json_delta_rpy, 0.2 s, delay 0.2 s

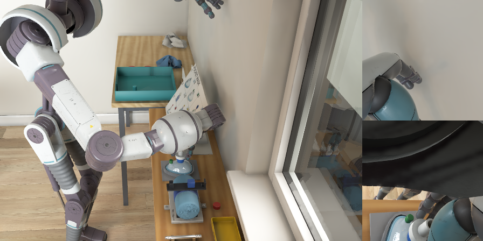R 555 -104 93, -3 2 -100, -94 35 4, 41, tips 21 25 154, 34 86 155, 9 86 155. L 624 168 637, 82 -6 -57, -11 -99 -4, 119, tips 21 13 152, 30 -130 154, 6 -130 154. Camera 774 -1442 1131, -14 83 -54, 98 19 4

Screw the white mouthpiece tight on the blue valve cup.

{"right": {"position": {"x": -0.7, "y": 0.6, "z": -1.2}, "rotation": {"roll": -0.1, "pitch": -0.1, "yaw": -12.9}, "grip": 0.19, "thumb": {"thumb_x": 0.5, "thumb_y": 4.2, "thumb_z": -0.6}, "index": {"index_x": 0.4, "index_y": -1.8, "index_z": -0.5}, "middle": {"middle_x": 0.0, "middle_y": -1.7, "middle_z": -0.6}}, "left": {"position": {"x": 0.0, "y": 0.2, "z": 0.0}}}
